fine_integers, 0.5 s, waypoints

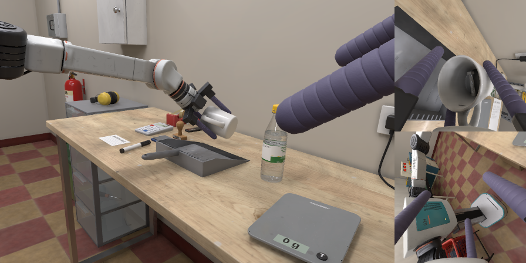R 439 -174 372, -7 82 -57, 98 -6 -21, 116. L 929 383 123, 72 -24 -65, 50 -47 73, 90. Camera 278 -269 358, 63 72 -28, 76 -65 3
43857,-17393,37156,-17303,-14628,-6838,11600,92858,38320,12288,21432,11131,7694,8996

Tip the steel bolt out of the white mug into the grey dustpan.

43864,-17332,37153,-17306,-14637,-6844,11600,92942,37970,7813,18080,11021,6350,6764
